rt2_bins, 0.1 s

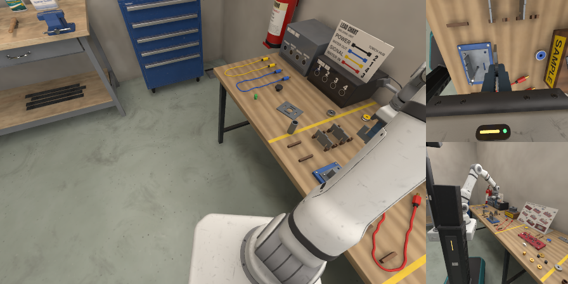R 436 -363 209, 1 -1 -100, 45 -89 1, 5. Base. Head 4 54. Camera -3 154 712, 59 4 -81, 6 -100 0

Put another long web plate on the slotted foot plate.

0 112 133 127 128 128 128 255 128 128 128 128 128
